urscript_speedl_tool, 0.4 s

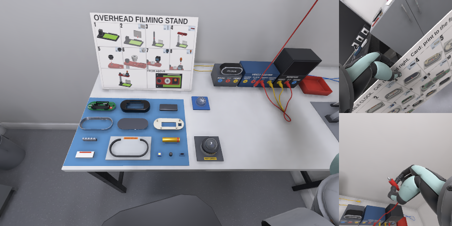R 323 26 450, -10 90 42, 36 -36 86, 2, tips 15 29 90, 15 48 91, 5 38 52. L -560 555 -430, 2 100 0, 97 -2 24, 0, tips 13 -38 104, 17 -48 105, 3 -48 105. Base. Head -14 46. Camera 1321, 4 82 57, 100 -4 0

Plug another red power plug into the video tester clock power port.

speedl(in_tool([-0.007, 0.001, 0.000, 0.00, 0.00, 0.00]), a=5) # right
rq_move(255) # right
set_thumb([0.000, 0.000, 0.000]) # right
set_index([0.000, 0.000, 0.000]) # right
set_middle([0.000, 0.000, 0.000]) # right
speedl(in_tool([-0.001, 0.004, -0.002, 0.00, 0.00, 0.00]), a=5) # left
rq_move(255) # left
set_thumb([0.000, 0.000, 0.000]) # left
set_index([0.000, 0.000, 0.000]) # left
set_middle([0.000, 0.000, 0.000]) # left
set_base([0.001, 0.012, -0.001])
set_head([0.00, 0.00])
